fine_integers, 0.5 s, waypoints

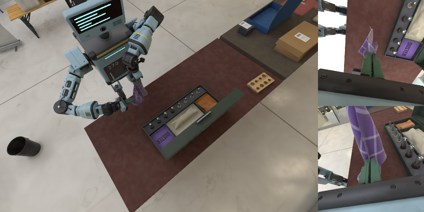R 401 -90 1029, 0 91 -40, 100 0 0, 2. L 401 3 1191, 0 0 -100, 100 0 0, 2. Base. Camera 1034 -203 2036, -40 21 -89, 60 79 -9
40126,-9036,102922,-15073,-15094,-9838,232,40071,276,119100,22196,22185,50,187,0,0,0

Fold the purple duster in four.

40130,-9030,102936,-15075,-15110,-9826,1869,40067,278,119138,22205,22165,38,28,29,-6,0
